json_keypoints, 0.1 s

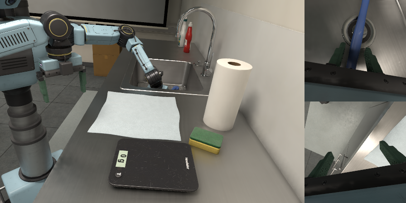R 417 65 1016, 0 0 -100, 0 100 0, 110. L 311 665 763, -12 57 -81, 98 21 1, 46. Camera 1020 -154 1332, -61 63 -48, 69 72 8
{"right": {"points": [416.8, 64.8, 1136.0, 416.7, -0.2, 1016.0, 416.9, 129.8, 1016.0]}, "left": {"points": [324.9, 596.2, 860.7, 342.6, 671.9, 763.6, 278.4, 657.8, 763.1]}}

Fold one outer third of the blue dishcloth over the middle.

{"right": {"points": [417.3, 66.8, 1136.0, 415.0, 2.0, 1015.9, 417.4, 131.9, 1016.1]}, "left": {"points": [325.0, 596.0, 876.5, 342.6, 671.9, 779.5, 278.3, 657.8, 779.2]}}
